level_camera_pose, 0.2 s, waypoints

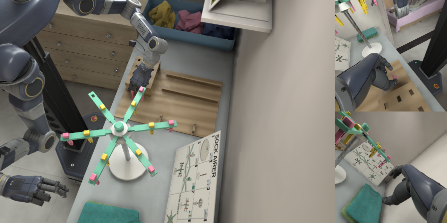R -332 838 188, 56 81 -17, 82 -57 1, 70, tips 15 4 125, 24 89 126, 6 89 125, -10 40 66, -21 39 60. L -140 986 731, -35 93 12, 32 0 95, 18, tips 15 -24 125, 15 -70 126, 6 -43 74, -10 -40 66, -21 -39 59. Base. Camera 1893, 3 86 51, 100 -3 0
R417709297556581483582443501070t500500500i500500500m500500500r500500500l500500500 L465747433465593512532500595018t500500500i500500500m500500500r500500500l500500500 B500500500

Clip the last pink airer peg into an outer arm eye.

R417709297556581483582443500071 L465750433465593512532500595018i500499499
